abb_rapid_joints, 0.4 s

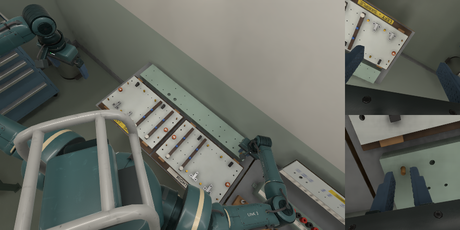R joints 58 63 -81 76 -100 68 -148, 460 -453 41, 1 -1 -100, 32 95 0, 24. L joints -1 121 22 111 126 -96 29, 339 362 444, 0 0 -100, 0 100 0, 110. Torso joints 506. Base. Camera 67 -100 1047, 40 8 -91, 39 -92 9
T_ROB_R: MoveAbsJ [58.0,63.3,-80.6,76.0,-99.8,67.6,-147.6], vmax, fine, tool0;
T_ROB_R: g_MoveTo 24.0;
T_ROB_L: MoveAbsJ [-1.0,120.7,21.9,110.8,126.1,-95.9,29.0], vmax, fine, tool0;
T_ROB_L: g_MoveTo 110.0;
Set_torso [506.2];
Set_base [0.0,0.0,0.0];

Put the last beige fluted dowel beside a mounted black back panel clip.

T_ROB_R: MoveAbsJ [57.4,62.4,-80.7,74.7,-100.2,66.7,-147.9], vmax, fine, tool0;
T_ROB_L: MoveAbsJ [-1.0,120.8,21.9,110.7,126.1,-95.9,29.0], vmax, fine, tool0;
Set_base [0.0,0.1,0.0];
